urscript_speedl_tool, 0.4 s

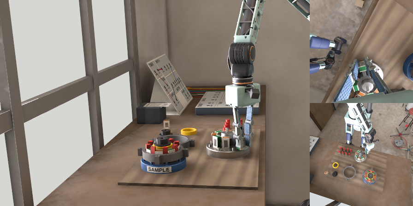R 261 427 1392, 0 100 0, -86 0 -50, 23. Base. Camera 495, -1 20 98, 100 6 0

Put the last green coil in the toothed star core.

speedl(in_tool([-0.003, -0.002, 0.003, 0.01, -0.01, -0.02]), a=5)
rq_move(233)
set_base([0.000, 0.000, 0.000])
